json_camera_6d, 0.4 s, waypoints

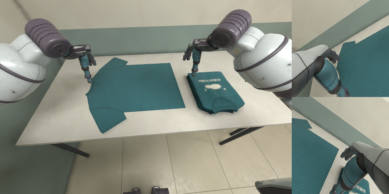R 241 -176 601, 0 60 80, -8 -80 59, 118, tips 21 -11 153, 30 127 154, 6 128 154. L -294 -141 588, 0 59 81, 16 79 -59, 117, tips 22 10 152, 30 -126 154, 6 -128 154. Base. Head -4 53. Camera 1439, 0 -60 -80
{"right": {"position": [0.241, -0.176, 0.601], "rotation": [-0.997, 0.062, -0.046, -0.077, -0.800, 0.595], "gripper": 0.118, "thumb": [0.021, -0.011, 0.153], "index": [0.030, 0.127, 0.154], "middle": [0.006, 0.128, 0.154]}, "left": {"position": [-0.294, -0.141, 0.588], "rotation": [0.987, -0.132, 0.092, 0.161, 0.795, -0.586], "gripper": 0.117, "thumb": [0.022, 0.010, 0.152], "index": [0.030, -0.126, 0.154], "middle": [0.006, -0.128, 0.154]}, "base": [0.000, 0.000, 0.000], "head": [-0.077, 0.930]}

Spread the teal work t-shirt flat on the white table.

{"right": {"position": [0.232, -0.130, 0.619], "rotation": [-0.997, 0.062, -0.046, -0.077, -0.800, 0.595], "gripper": 0.095, "thumb": [0.022, -0.001, 0.153], "index": [0.030, 0.113, 0.155], "middle": [0.006, 0.115, 0.154]}, "left": {"position": [-0.275, -0.066, 0.578], "rotation": [0.955, -0.236, 0.179, 0.296, 0.768, -0.568], "gripper": 0.096, "thumb": [0.022, -0.001, 0.153], "index": [0.030, -0.115, 0.154], "middle": [0.006, -0.115, 0.154]}, "base": [0.000, 0.000, 0.000], "head": [-0.077, 0.930]}
